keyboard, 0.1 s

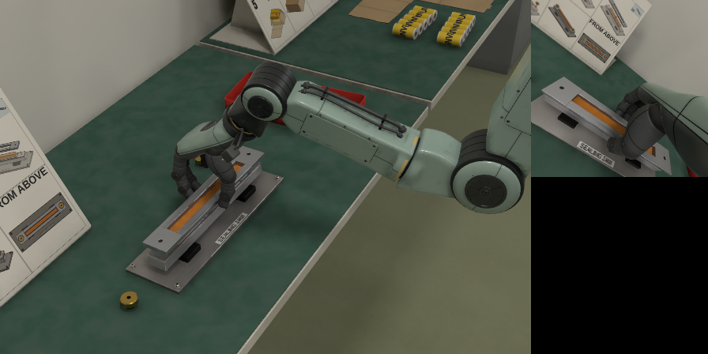R -130 822 1027, 1 100 0, -86 1 51, 42, tips 19 25 148, 31 86 150, 8 86 149, -13 52 68. Camera 1737, -2 61 79, 100 4 0

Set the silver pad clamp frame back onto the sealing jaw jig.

> f1 x14
